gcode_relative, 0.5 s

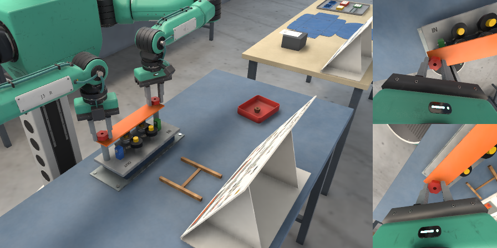R 457 -151 143, 1 -1 -100, 59 81 0, 32. L 454 86 142, 0 0 -100, -42 -91 0, 32. Base. Camera 1102 -624 713, -48 66 -57, 81 59 -1

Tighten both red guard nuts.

T1 G91 G1 X0.2 Y0.2 Z-0.1 A0.4 B0.0 C-42.0 S46.7
T2 G91 G1 X-0.2 Y0.0 Z-0.1 A0.5 B0.1 C-42.1 S46.9
